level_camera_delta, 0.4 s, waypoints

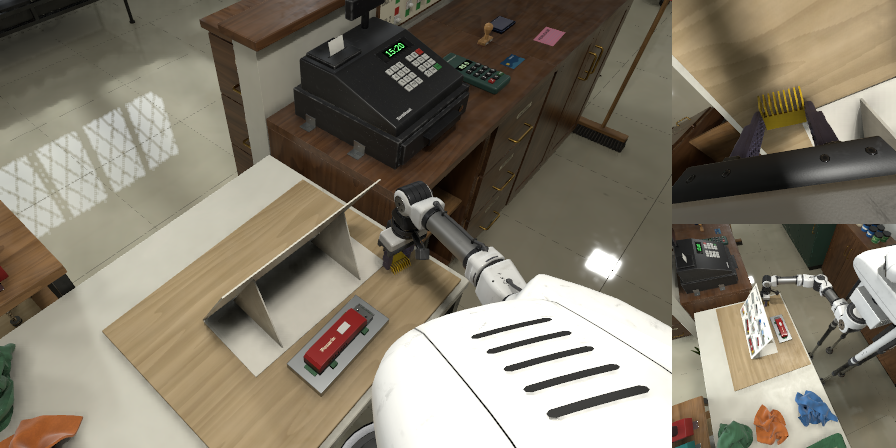R 147 968 729, -6 100 4, -83 -3 -56, 52. Base. Camera 1004, 0 75 66, 100 0 0

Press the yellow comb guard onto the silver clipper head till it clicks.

R499452501500500500490
